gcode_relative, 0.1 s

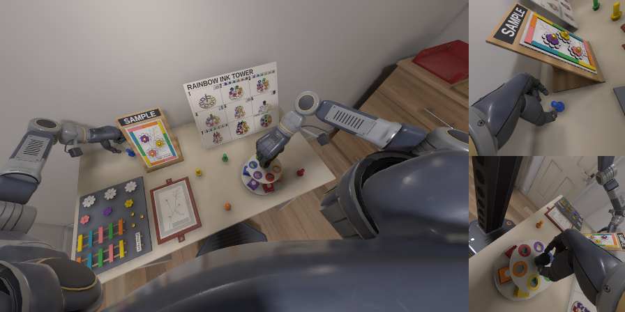R 328 -208 139, -2 3 -100, -32 95 3, 18, tips 15 23 124, 15 68 125, 7 45 69, -10 42 62, -22 41 56. L 596 355 72, 3 -5 -100, -48 87 -5, 25, tips 16 -19 125, 15 -74 125, 6 -43 74, -10 -40 66, -22 -39 60. Base. Head -15 60. Camera 98 -18 657, 48 -13 -87, -26 -96 0

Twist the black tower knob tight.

T1 G91 G1 X0.0 Y0.0 Z0.0 A0.0 B0.0 C0.0 S16.5
T1 M100 (thumb) -5.9 2.9 0.0
T1 M100 (index) 5.6 -2.5 -0.1
T2 G91 G1 X0.0 Y0.0 Z0.0 A0.0 B0.0 C0.0 S25.1
